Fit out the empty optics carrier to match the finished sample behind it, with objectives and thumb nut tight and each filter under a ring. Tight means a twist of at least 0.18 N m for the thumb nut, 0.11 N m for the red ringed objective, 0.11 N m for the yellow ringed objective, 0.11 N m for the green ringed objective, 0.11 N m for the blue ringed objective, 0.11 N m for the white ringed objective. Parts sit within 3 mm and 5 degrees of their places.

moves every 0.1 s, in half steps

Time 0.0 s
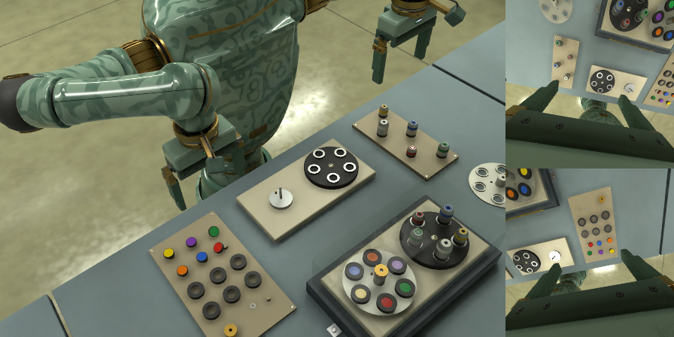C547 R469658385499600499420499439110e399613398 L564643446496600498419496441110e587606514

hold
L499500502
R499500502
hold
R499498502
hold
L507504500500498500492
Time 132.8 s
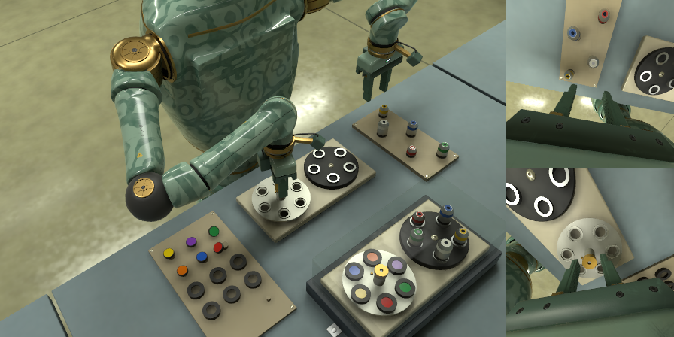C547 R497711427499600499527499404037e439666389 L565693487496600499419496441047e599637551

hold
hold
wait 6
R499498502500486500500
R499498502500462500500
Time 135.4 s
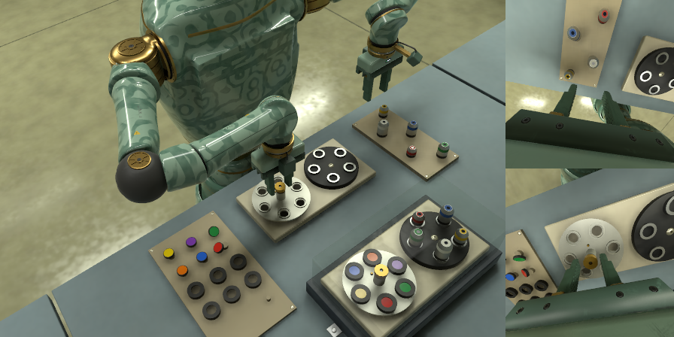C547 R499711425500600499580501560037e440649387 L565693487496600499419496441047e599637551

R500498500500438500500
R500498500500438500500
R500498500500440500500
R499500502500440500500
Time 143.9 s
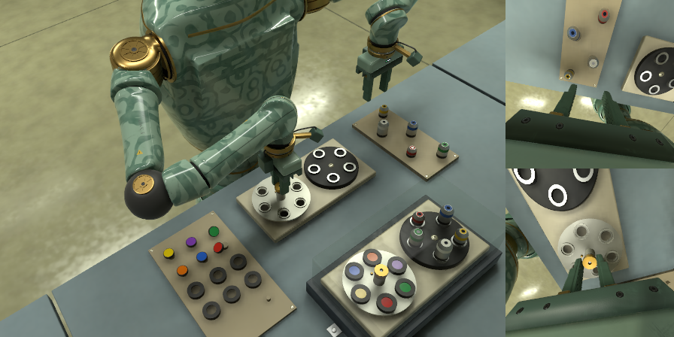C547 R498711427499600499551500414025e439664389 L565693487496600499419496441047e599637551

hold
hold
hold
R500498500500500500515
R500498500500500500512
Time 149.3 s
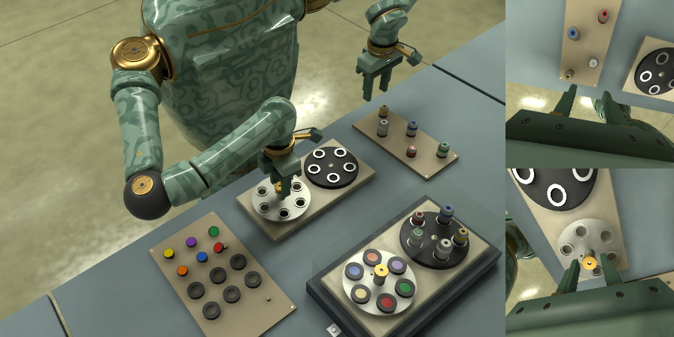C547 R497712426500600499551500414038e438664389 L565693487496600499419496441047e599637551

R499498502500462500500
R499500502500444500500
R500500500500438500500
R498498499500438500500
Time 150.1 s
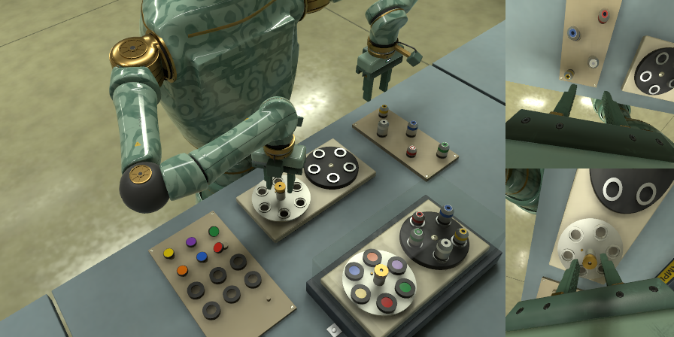C547 R498712425500600500598500480038e439656387 L565693487496600499419496441047e599637551

R499498502501440498500
R500500500500440500500
R500500500500438500500
R500498500500438500500
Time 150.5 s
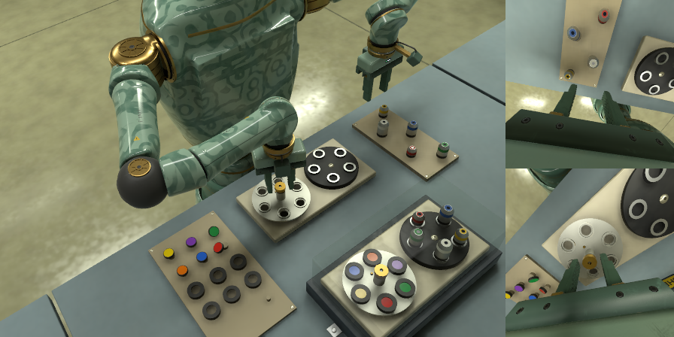C547 R499712425500600500597500526038e439652387 L565693487496600499419496441047e599637551

R499498502500440500500
R499500502500440500500
R499500502502440501500
R500498500502438501500
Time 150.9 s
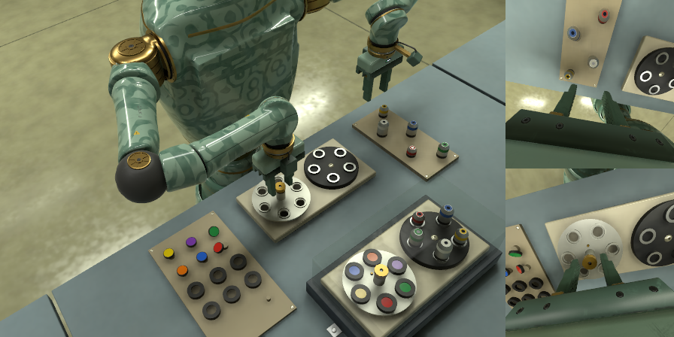C547 R500712425500600501575500566038e440648387 L565693487496600499419496441047e599637551

R500498500500438500500
R500498500500440500500
R499500502501440498500
R500500500501440498500
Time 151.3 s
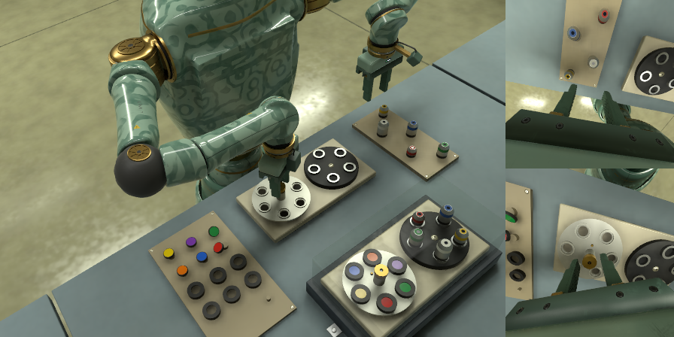C547 R500712426499600501537499593038e440645387 L565693487496600499419496441047e599637551

R498498499500440500500
R500498500500438500500
R499500502500438500500
R499500502500440500500
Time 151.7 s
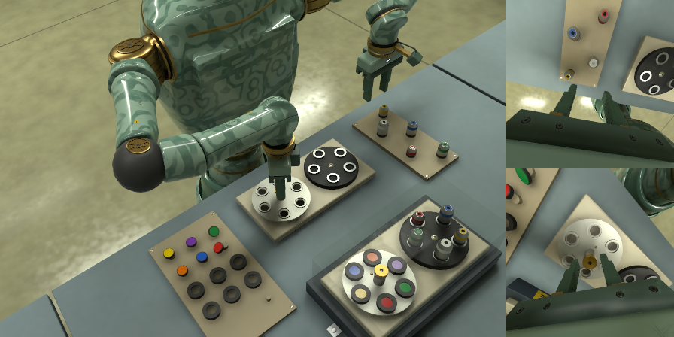C547 R501712427499600501491499600038e441641387 L565693487496600499419496441047e599637551

R498498499500440500500
R500498500502438501500
R499500502502452501500
R499498502500478500500
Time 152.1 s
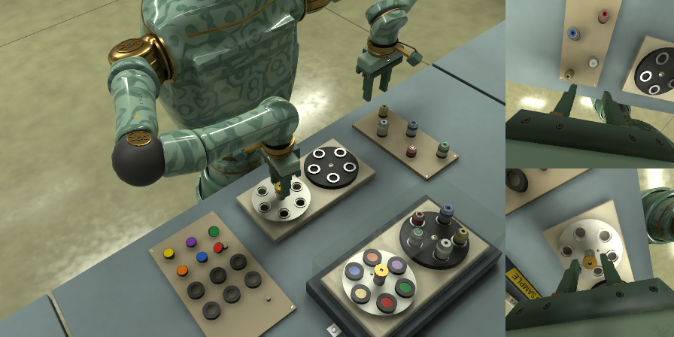C547 R501712427498600501451499587038e441638387 L565693487496600499419496441047e599637551

hold
hold
R500500500
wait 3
R499500502500500500493
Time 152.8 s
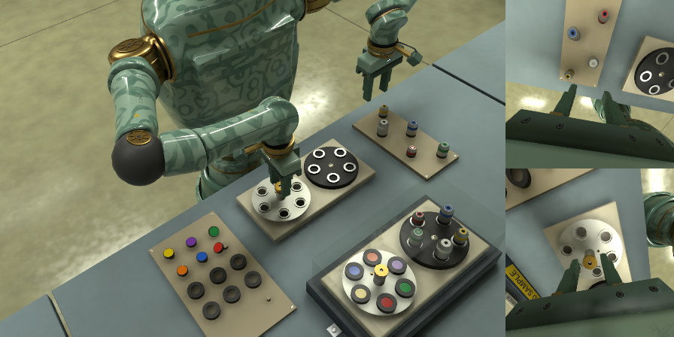C547 R500712427498600501449499586038e441638387 L565693487496600499419496441047e599637551

hold
R500498500500500500493
hold
R500498500500500500493
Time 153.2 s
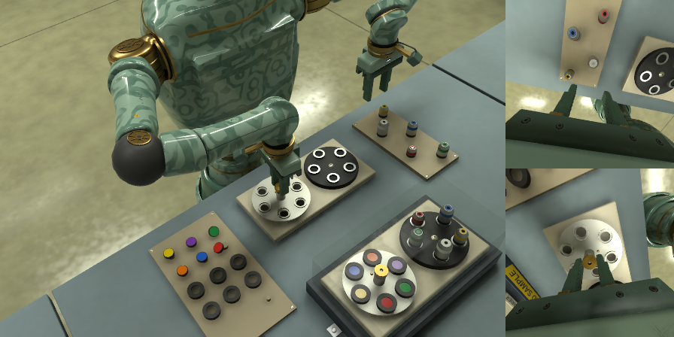C547 R500712427498600501449499586025e441638387 L565693487496600499419496441047e599637551

hold
R500498500500500500493
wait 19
R498498499501508498500
R498498499500520500500
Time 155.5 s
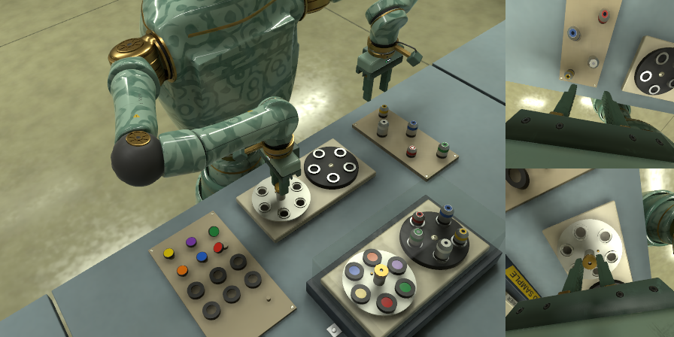C547 R500712427499600501452498588025e441638387 L565693487496600499419496441047e599637551

R500498500500528500500
R499498502498528499500
R500498500498520499500
R499500502500514500500
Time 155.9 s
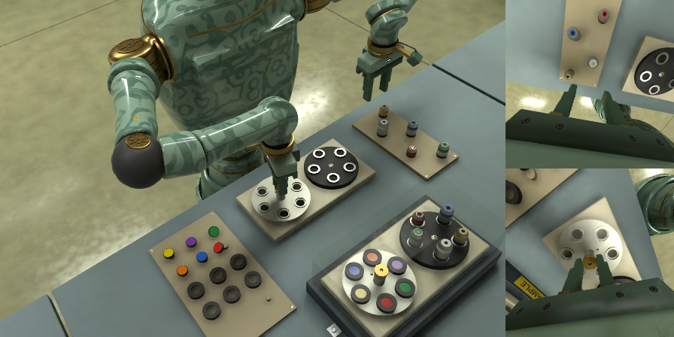C547 R500712427499600501467499595025e441639387 L565693487496600499419496441047e599637551

R499500502500512500500
R499500502500510500500
R499500502500510500500
R499500502500512500500
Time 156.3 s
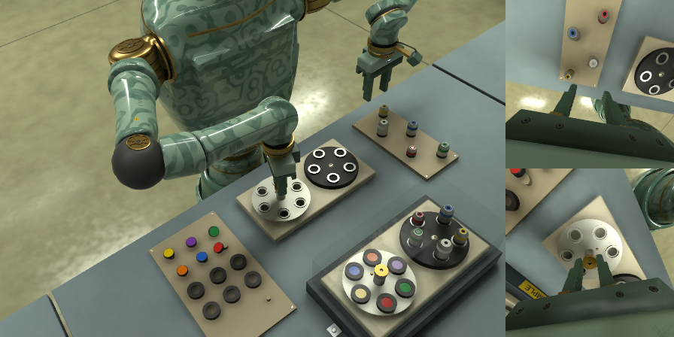C547 R501712427499600501475499597025e441640387 L565693487496600499419496441047e599637551

R497500501500512500500
R497500501500510500500
R499500502500514500500
R500498500500524500500
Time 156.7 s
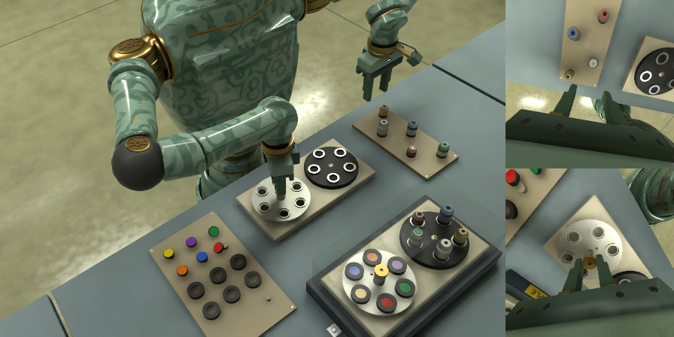C547 R500712427499600501485499599024e441641387 L565693487496600499419496441047e599637551

R500498500500530500500
R500500500500530500500
R500500500500530500500
R500500500500530500500
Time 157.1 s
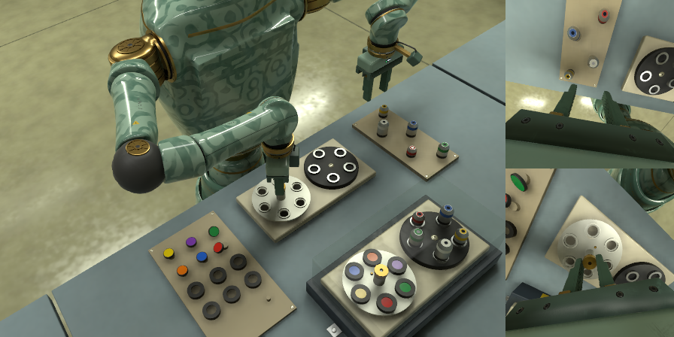C547 R500712426499600501508499600023e440642387 L565693487496600499419496441047e599637551

R500500500500532500500
R500500500500496500500
R500500500500482500492
hold
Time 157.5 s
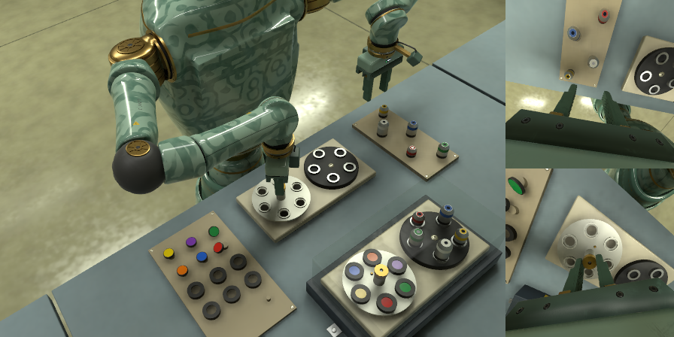C547 R500712426499600501509499600023e440643387 L565693487496600499419496441047e599637551

hold
hold
R500500500500500500515
hold
hold
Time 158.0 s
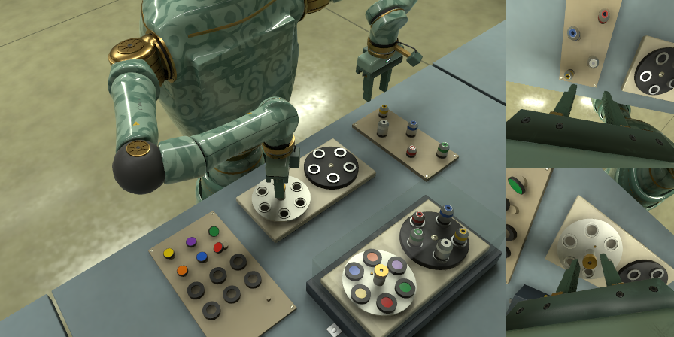C547 R501712426499600501509499600038e440643387 L565693487496600499419496441047e599637551

hold
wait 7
R499498502500486500500
R499498502500462500500
R499500502500444500500
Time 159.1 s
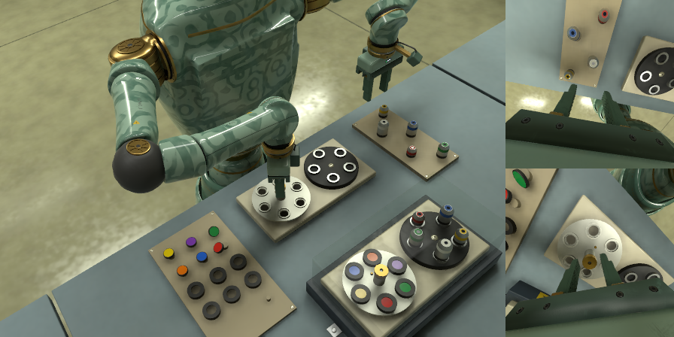C547 R501712427499600501496499600038e441642387 L565693487496600499419496441047e599637551

R498500499500438500500
R498498499500438500500
R500498500500440500500
R499500502500440500500
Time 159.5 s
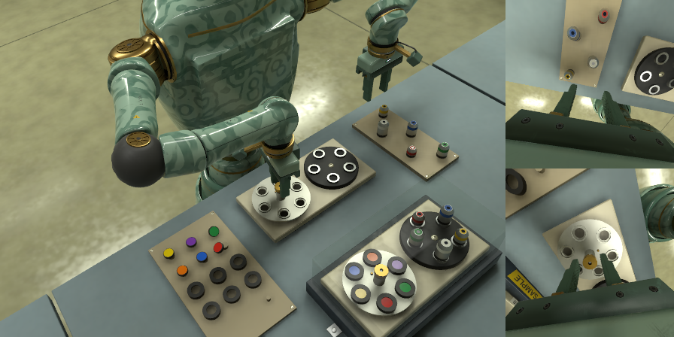C547 R500712427499600500451499587038e441638387 L565693487496600499419496441047e599637551

R499500502502440501500
R499498502502440501500
R500498500501452498500
hold
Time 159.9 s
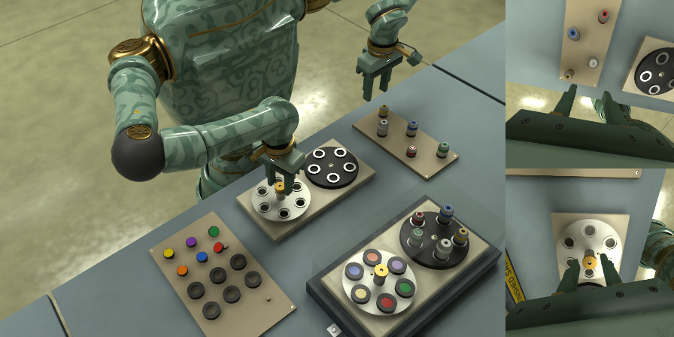C547 R500712428498600501420498560038e442635388 L565693487496600499419496441047e599637551

R498500499500494500500
hold
hold
R501498503
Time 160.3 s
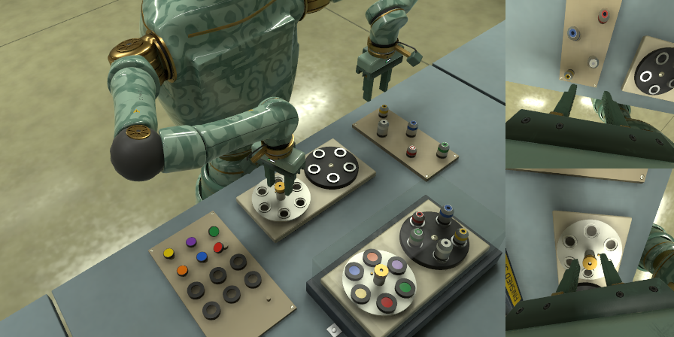C547 R500712428498600501418498557038e441635388 L565693487496600499419496441047e599637551

hold
hold
hold
R500500500500500500493
hold
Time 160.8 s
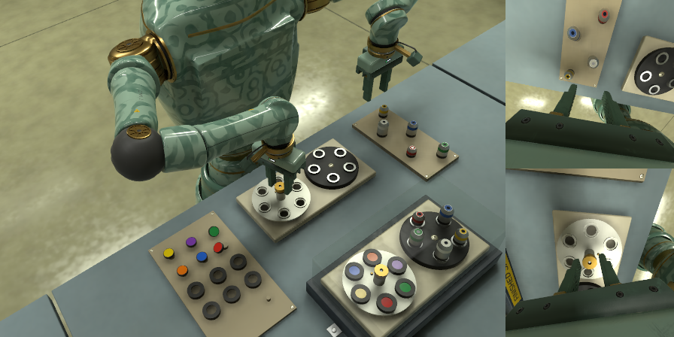C547 R500712428498600501418498558031e442635388 L565693487496600499419496441047e599637551

R497500501500500500493
hold
R500500500500502500493
hold
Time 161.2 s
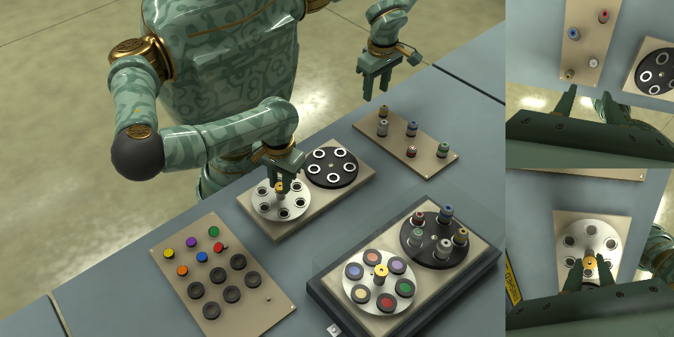C547 R500712428498600501418498558025e442635388 L565693487496600499419496441047e599637551

R500500500500500500493
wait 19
R500498500500504500500
R500498500500514500500
R500498500500520500500
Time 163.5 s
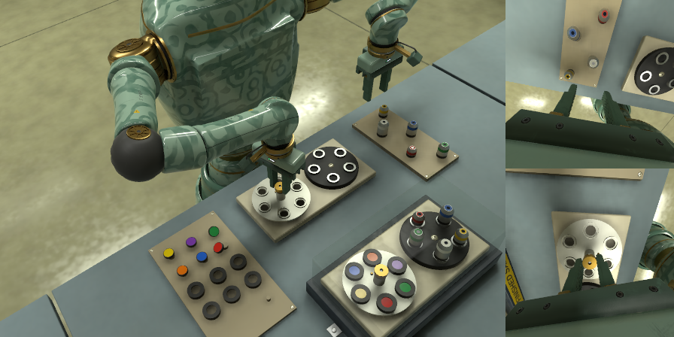C547 R500712428498600501421498562025e442636388 L565693487496600499419496441047e599637551

R499500502500522500500
R499500502500522500500
R500500500500522500500
R500500500500520500500
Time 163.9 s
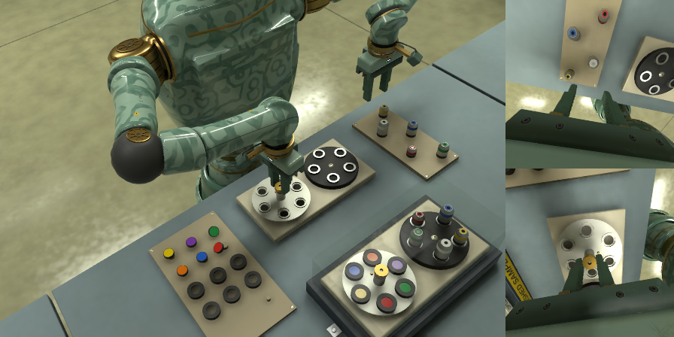C547 R500712428499600501432498574024e441637387 L565693487496600499419496441047e599637551

R500498500500520500492
R500498500500522500500
R500498500500520500500
R500500500500492500500
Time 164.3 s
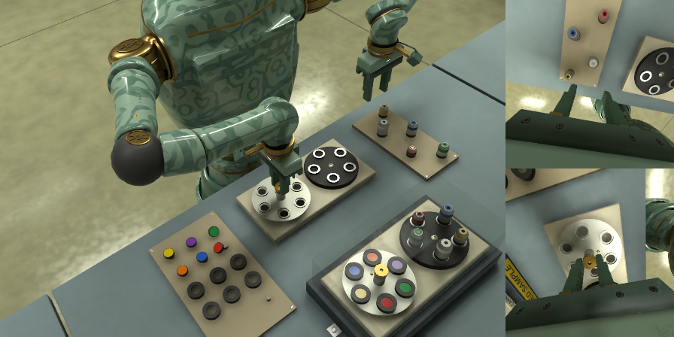C547 R500712427499600501443498582023e441638387 L565693487496600499419496441047e599637551

hold
hold
hold
hold
R500500500500498500515
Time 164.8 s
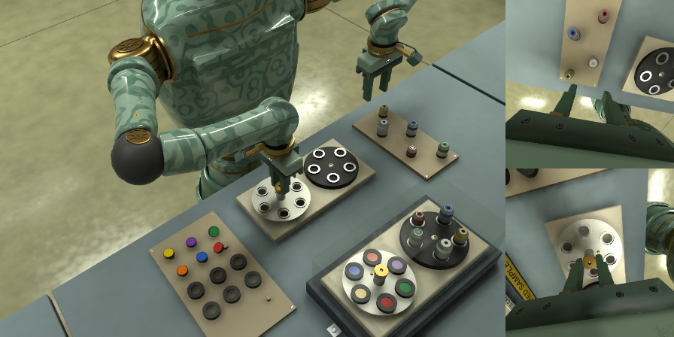C547 R500712428498600501438498579023e441637387 L565693487496600499419496441047e599637551

hold
hold
hold
R499498502
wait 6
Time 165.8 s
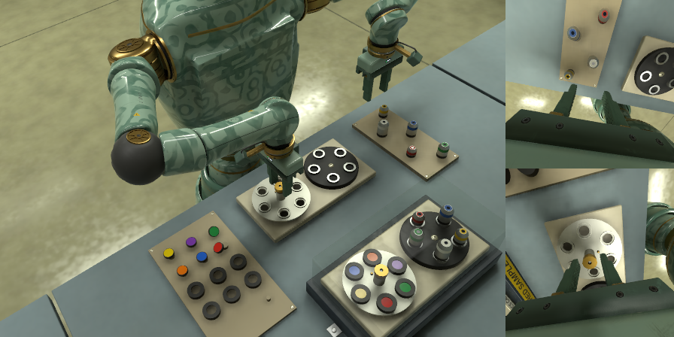C547 R501712428498600501438498578038e441637387 L565693487496600499419496441047e599637551

R499484502
R496468500498502499500
R481456493
R463452484498504499500
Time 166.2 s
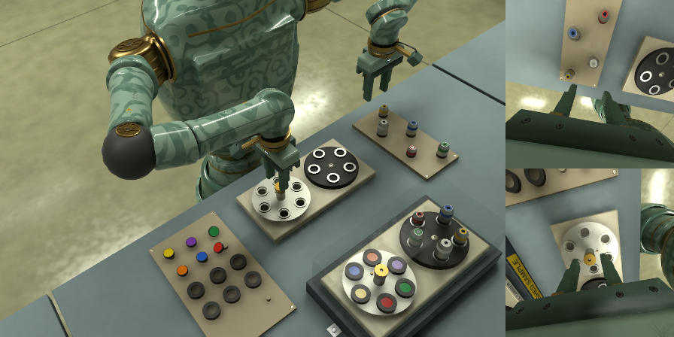C547 R498704426499600500439499579038e438634387 L565693487496600499419496441047e599637551

R443472474
R428498464500500500503
R420512459
R419512460502500501497
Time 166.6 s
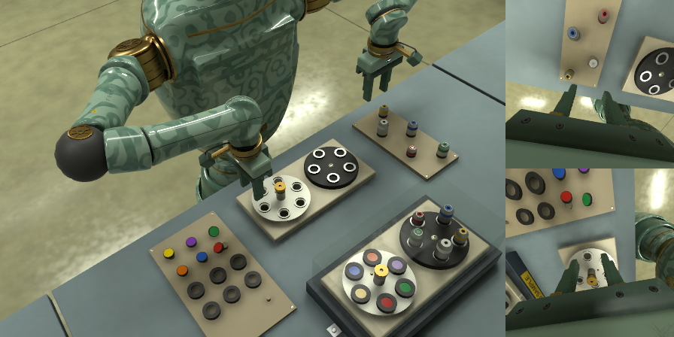C547 R482704418500600501439499579041e420633387 L565693487496600499419496441047e599637551

R420510461
R423508461
R421508460
R419508460
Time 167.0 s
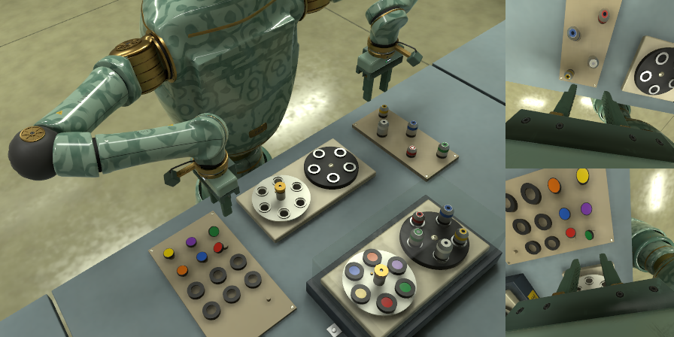C547 R465706410500600501439499580037e397635391 L565693487496600499419496441047e599637551

R419510460
R420516461
R434536466
R451556473
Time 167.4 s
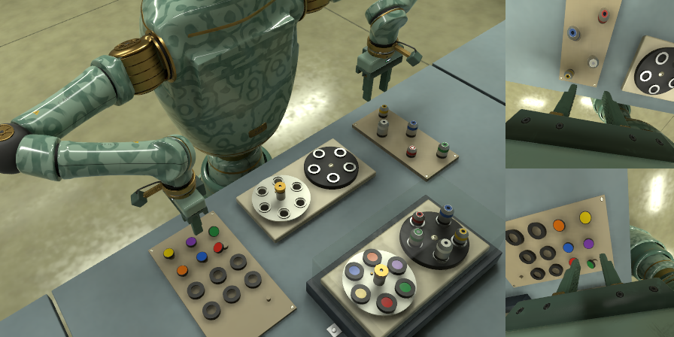C547 R450712402500600502439499580037e378641401 L564693487496600499419496441047e599637551

R472564485
R490558494
R501542498
R502526501
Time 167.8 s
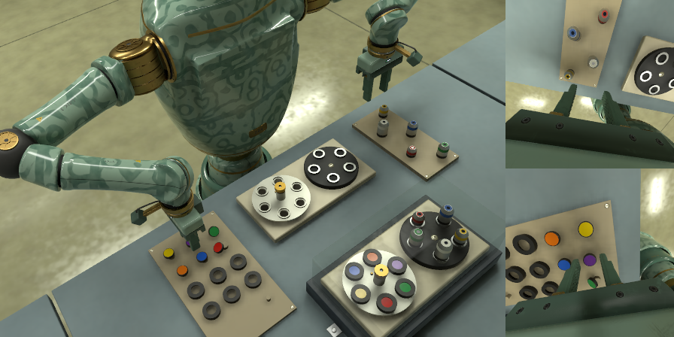C547 R448723401499600501439498579037e377645402 L565693487496600499419496441047e599637551

R500512500498500499500
hold
hold
hold
R502498501
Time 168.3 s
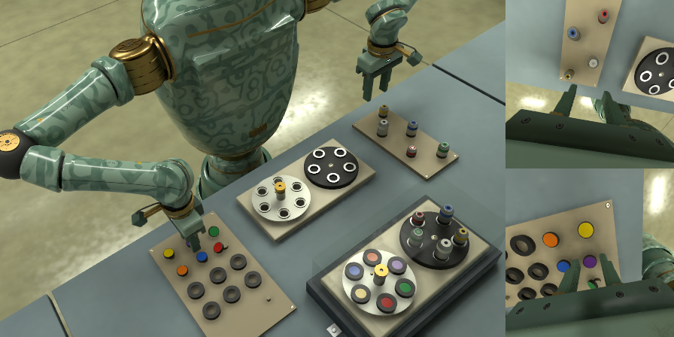C547 R448724401500600501439499580037e377645402 L565693487496600499419496441047e599637551

R501498503500500500497
R501500503
R500500500500500500497
hold
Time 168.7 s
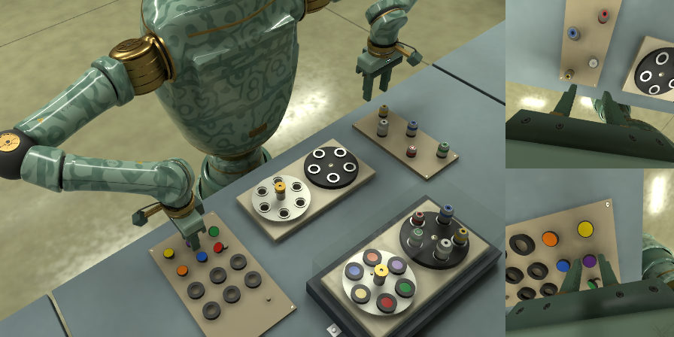C547 R448724401499600501439499579031e378645402 L565693487496600499419496441047e599637551

R500498500500500500497
hold
R499500502500500500497
hold
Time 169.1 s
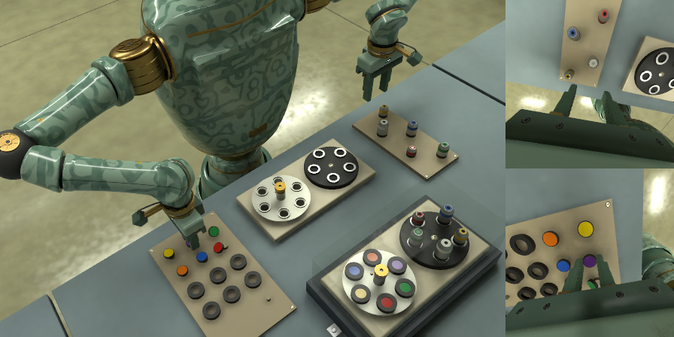C547 R448724401499600501439499579025e378645402 L565693487496600499419496441047e599637551

R499500502500500500497
hold
R500500500500500500497
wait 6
R500486500
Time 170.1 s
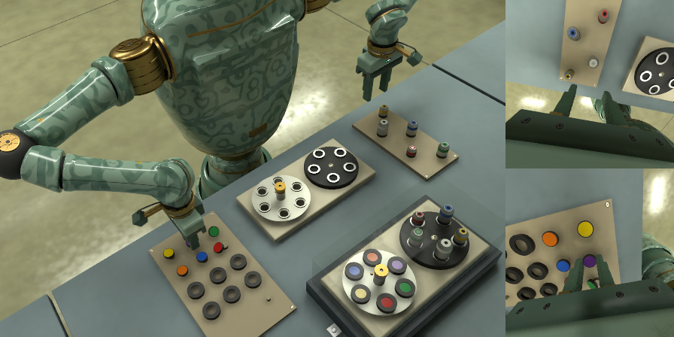C547 R448724401499600501439499579024e378645402 L565693487496600499419496441047e599637551

R502470501
R503450502
R508438505e500478500
R530444519
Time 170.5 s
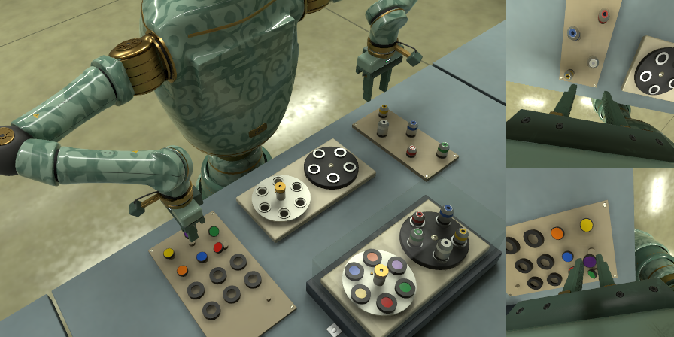C547 R449714401500600501439499579024e377643402 L565693487496600499419496441047e599637551

R553458531
R566476537
R573490539
R571496540
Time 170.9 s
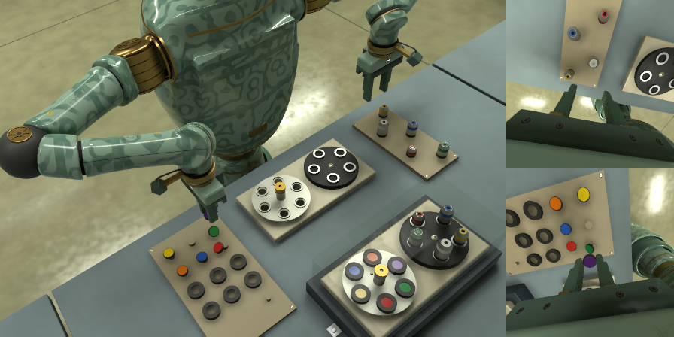C547 R463708409499600501439499579024e392637393 L565693487496600499419496441047e599636551

R570496542
R570496542e597486474
R571496540
R573496539
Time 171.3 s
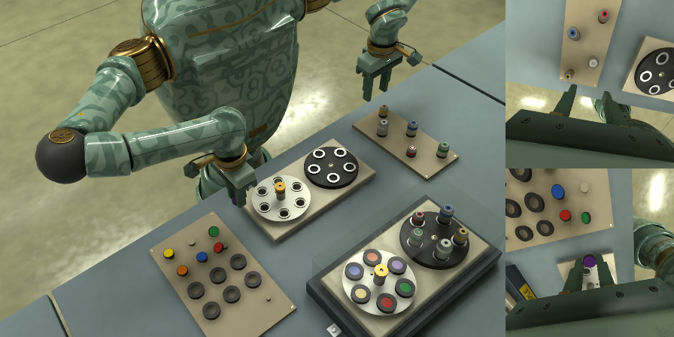C547 R478707418499600501439499579024e413634387 L565693487496600499419496441047e599637550

R574496540
R574494540
R574494540
R575496538
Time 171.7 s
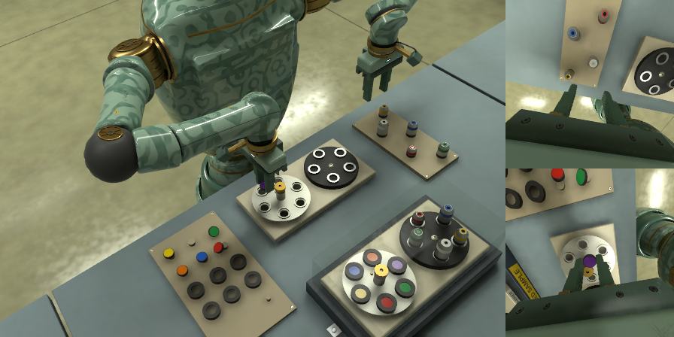C547 R494706426499600501439499579024e434634387 L565693487496600499419496441047e599637551

R574500537
R567516536
R559532530
R536544518
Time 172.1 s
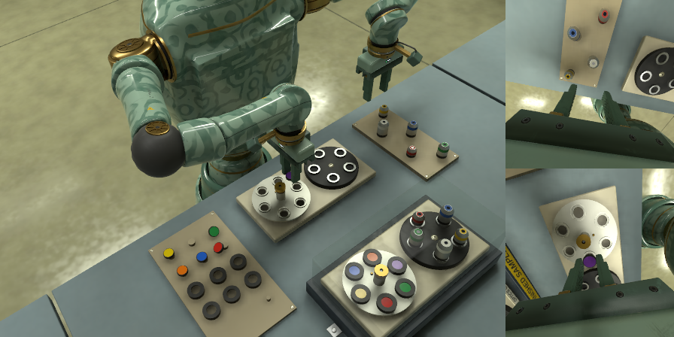C547 R508709434499600501439498579024e451637390 L565693487496600499419496441047e599637551

R516546505
R503538499
R500526500
R500512500
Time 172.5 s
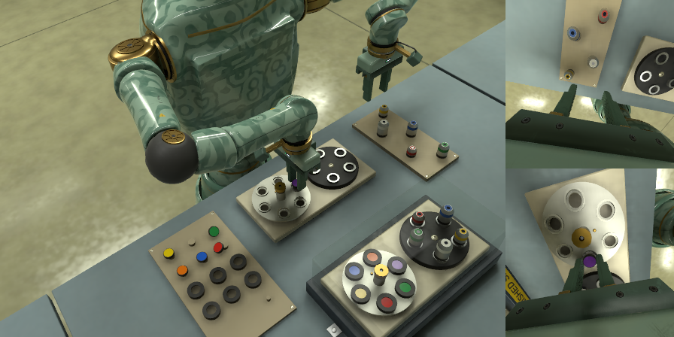C547 R511717435499600501439499579024e454642391 L565693487496600499419496441047e599637551

hold
hold
hold
hold
R498500503
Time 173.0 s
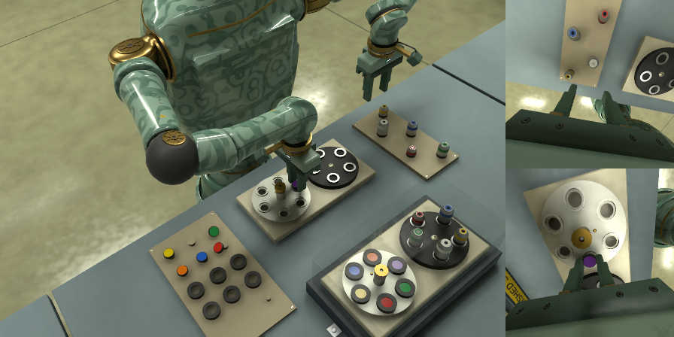C547 R511718434499600501439499579024e454642391 L565693487496600499419496441047e599637551

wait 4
R499500502
hold
R499502502
hold
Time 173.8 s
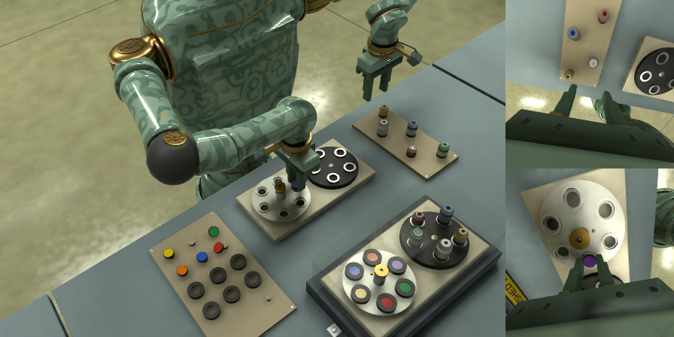C547 R510718435499600501439499579024e454643391 L565693487496600499419496441047e599637551

R500502500
hold
hold
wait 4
R501500498
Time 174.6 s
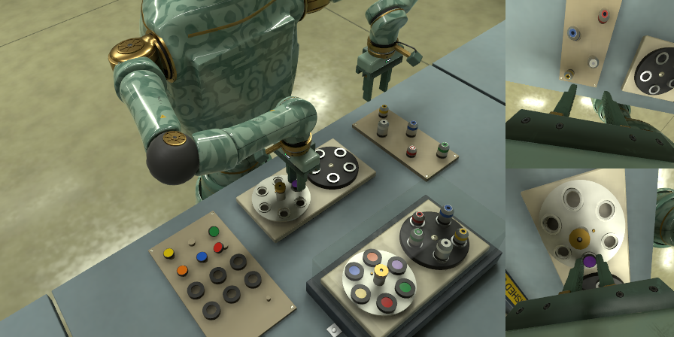C547 R510718435499600501439499579024e454643391 L565693487496600499419496441047e599637551

hold
R500502500
hold
R497502501
